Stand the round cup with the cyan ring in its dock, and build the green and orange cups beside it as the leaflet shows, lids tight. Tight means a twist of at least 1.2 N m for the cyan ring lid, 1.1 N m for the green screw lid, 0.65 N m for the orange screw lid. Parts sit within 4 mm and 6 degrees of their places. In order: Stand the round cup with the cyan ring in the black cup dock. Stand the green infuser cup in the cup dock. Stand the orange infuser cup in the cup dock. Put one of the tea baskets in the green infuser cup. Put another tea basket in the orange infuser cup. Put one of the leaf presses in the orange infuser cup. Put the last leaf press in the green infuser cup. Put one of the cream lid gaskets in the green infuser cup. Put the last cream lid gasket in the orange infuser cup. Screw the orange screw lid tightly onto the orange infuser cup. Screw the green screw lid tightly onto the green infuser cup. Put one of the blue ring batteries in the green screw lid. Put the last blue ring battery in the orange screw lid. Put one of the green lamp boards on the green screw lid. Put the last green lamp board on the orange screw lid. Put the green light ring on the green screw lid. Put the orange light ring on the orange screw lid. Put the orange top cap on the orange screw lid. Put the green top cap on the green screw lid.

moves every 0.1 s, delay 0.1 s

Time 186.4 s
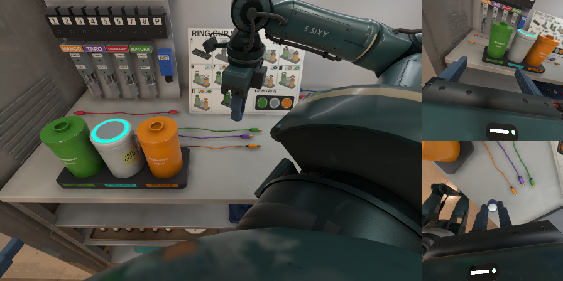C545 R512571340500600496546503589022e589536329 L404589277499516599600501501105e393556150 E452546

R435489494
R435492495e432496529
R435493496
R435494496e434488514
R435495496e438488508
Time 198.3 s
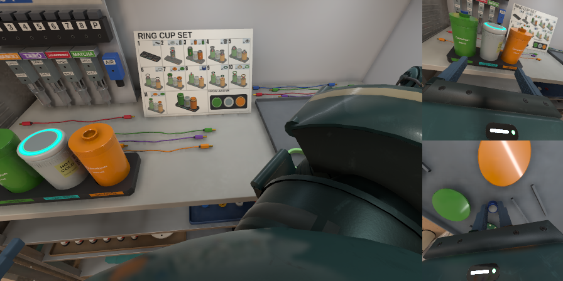C545 R635615360500600496537504593022e610546292 L404589277499516599600501500105e393556150 E452546

R500499500
R500491500
R500483500
R500480499
R500484500e501497498
R500491500
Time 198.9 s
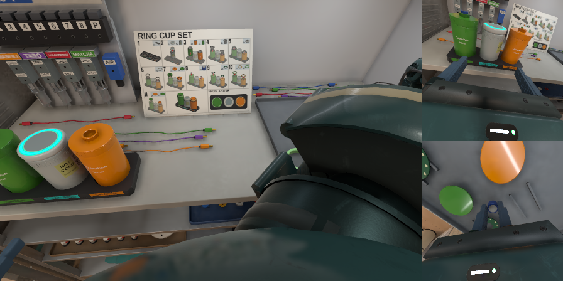C545 R635608360500600496537504593022e611543291 L404589277499516599600501500105e393556150 E452546

hold
hold
R500500500
R498499500
R486496498
R472492496
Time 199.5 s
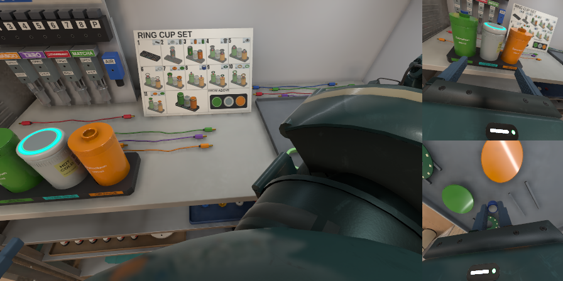C545 R634607360500600496537504593022e611543291 L404589277499516599600501500105e393556150 E452546

R457487493
R446485491e504493482
R440486490e502496485
R438487489e502496490
R437486489e501496496
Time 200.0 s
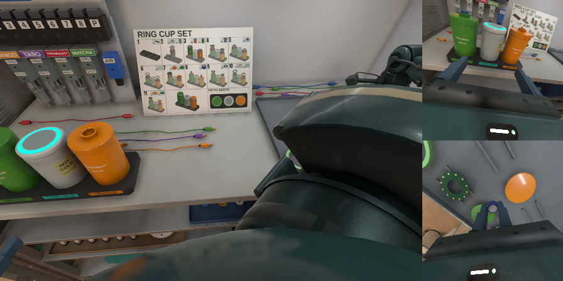C545 R612600357501600496537503593022e613539283 L404588277499516599600501500105e393555150 E452546

R436485489e500497501
R435486489e498497509
R435487489e498498514
R435488489e496499521
R434487490e494500528
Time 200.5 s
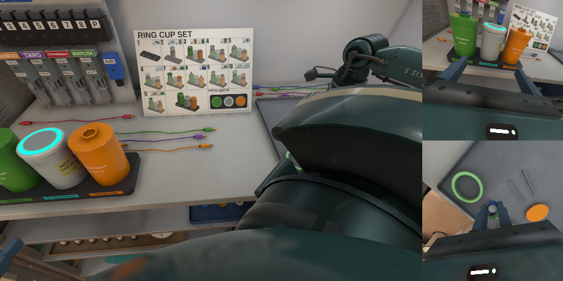C545 R578593351501600496537503593022e612537284 L404589277499516599600501501105e393556150 E452546

R434488489e491500535
R435488489e488500539
R437487489e484500544
R438486488e478501548
R438486489e471501553
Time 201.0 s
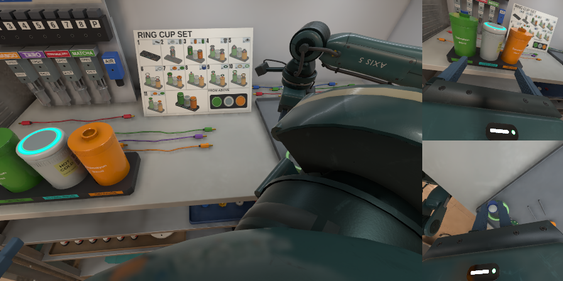C545 R541586345501600496537503593022e605537308 L404588277499516599600501501105e393556150 E452546

R437486490
R437484491
R437483491
R437482491
R437482490
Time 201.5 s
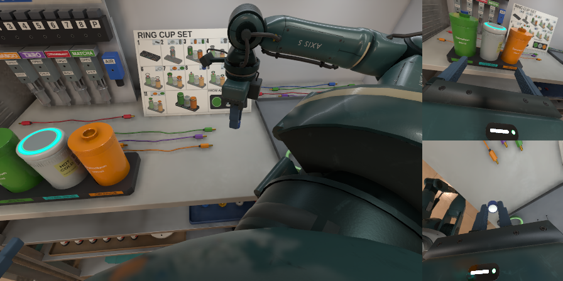C545 R509578340501600496537503593022e580537336 L404589277499516599600501501105e393556150 E452546

R437482488
R437483487e434492527
R437485489e432488519
R437487490
R436489489
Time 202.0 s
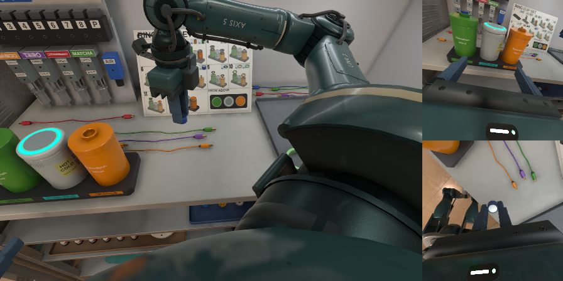C545 R479570335501600496537504593022e552534349 L404589277499516599600501501105e393556150 E452546

R435490488
R436494488
R438499489
R445504492
R455507494
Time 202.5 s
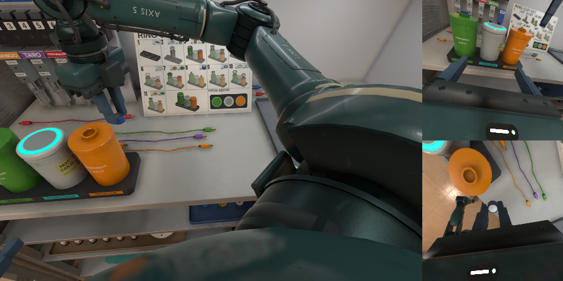C545 R446565329501600496537504593022e518530348 L404589277499516599600501501105e393556150 E452546

R468508496
R479507498
R490504500
hold
hold
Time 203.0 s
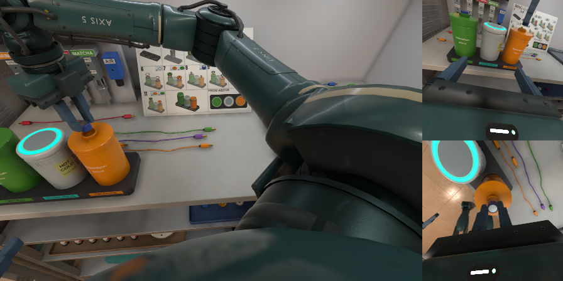C545 R430568327500600496537504593022e503530343 L404588277499516599600501501105e393556150 E452546

hold
hold
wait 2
R500508500
R500515500
R501517500
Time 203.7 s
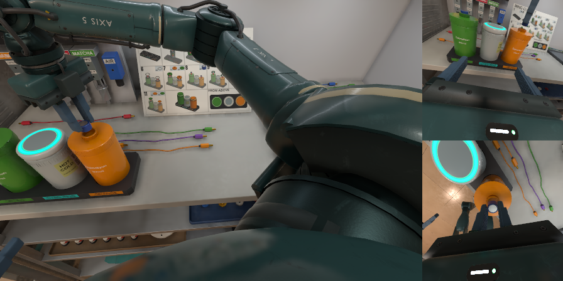C545 R430571327500600496537504593022e504532343 L404588277499516599600501500105e393556150 E452546

R501512500
R500507500
hold
hold
R500505500500500500514
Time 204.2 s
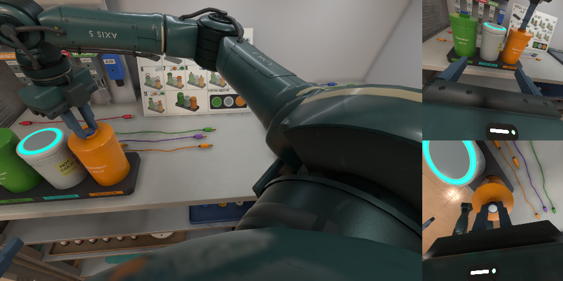C545 R430574327500600496537504593022e504533344 L404588277499516599600501500105e393556150 E452546

R500505500500500500510
hold
R500505499
R500503499
R502494500
R506484500
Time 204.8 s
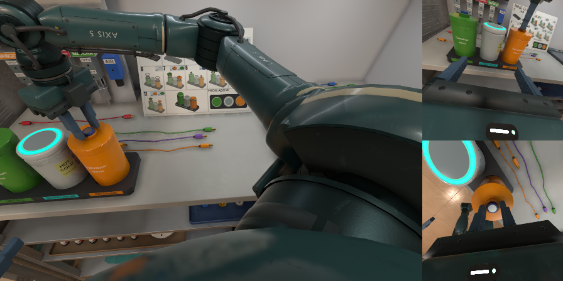C545 R430574327500600496537503593032e504533344 L404588277499516599600501500105e393556150 E452546

R520480501500499500500
R537485503500498500540e532490511
R554493505500497500540
R564500506500496500540
R569504506499496499540
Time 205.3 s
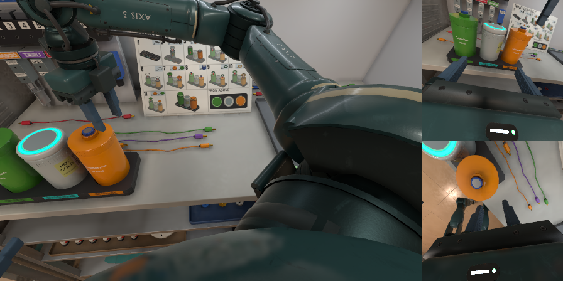C545 R448567328499600497534503594047e517530348 L404588277499516599600501500105e393556150 E452546

R569506506499496499535
R569508506500496499500
R569509506500496499500
R568511507500496499500
R567512508499496499500
